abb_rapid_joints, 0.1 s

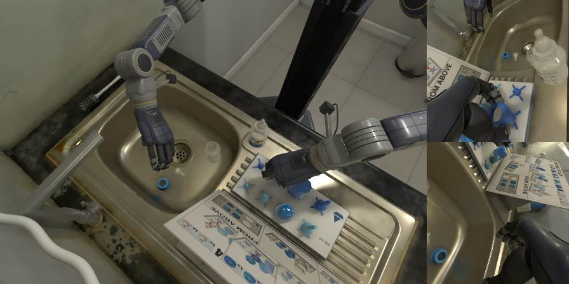R joints 23 64 -58 54 77 -58 -83, 693 -98 239, 52 -3 -86, 5 100 0, 76, tips 15 1 125, 21 92 126, 4 92 126, -13 93 122, -27 93 108. L joints 60 81 -99 97 82 -47 -7, 506 197 221, -1 4 -100, -73 68 3, 37, tips 15 -19 124, 24 -70 126, 6 -71 126, -10 -43 55, -22 -42 51. Torso joints 635. Base. Camera 748 197 835, -28 -30 -91, -66 75 -4
T_ROB_R: MoveAbsJ [22.6,64.2,-58.1,53.9,77.0,-57.7,-82.6], vmax, fine, tool0;
T_ROB_R: g_MoveTo 76.2;
T_ROB_R: Set_thumb [14.7,1.1,124.6];
T_ROB_R: Set_index [21.3,92.2,125.8];
T_ROB_R: Set_middle [4.0,92.5,125.7];
T_ROB_R: Set_ring [-12.6,93.0,122.0];
T_ROB_R: Set_little [-27.2,93.1,107.8];
T_ROB_L: MoveAbsJ [60.2,80.5,-98.8,97.0,82.1,-47.5,-6.5], vmax, fine, tool0;
T_ROB_L: g_MoveTo 36.8;
T_ROB_L: Set_thumb [14.7,-18.9,124.4];
T_ROB_L: Set_index [24.4,-70.2,125.7];
T_ROB_L: Set_middle [6.3,-71.3,125.9];
T_ROB_L: Set_ring [-9.9,-43.0,55.5];
T_ROB_L: Set_little [-21.9,-41.9,50.6];
Set_torso [635.1];
Set_base [0.0,0.0,0.0];

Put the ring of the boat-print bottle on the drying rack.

T_ROB_R: g_MoveTo 76.7;
T_ROB_R: Set_thumb [14.8,1.2,124.6];
T_ROB_R: Set_index [21.3,92.3,125.8];
T_ROB_R: Set_middle [4.1,92.6,125.7];
T_ROB_R: Set_ring [-12.5,93.7,121.8];
T_ROB_R: Set_little [-27.4,94.6,107.1];
T_ROB_L: MoveAbsJ [60.1,79.8,-99.3,96.6,81.3,-47.0,-6.6], vmax, fine, tool0;
T_ROB_L: g_MoveTo 21.5;
T_ROB_L: Set_thumb [15.4,-32.2,122.3];
T_ROB_L: Set_index [23.6,-64.4,124.6];
T_ROB_L: Set_middle [5.9,-63.5,123.6];
T_ROB_L: Set_ring [-10.0,-43.2,55.1];
T_ROB_L: Set_little [-21.4,-41.5,51.0];
Set_base [-0.1,-0.1,0.0];
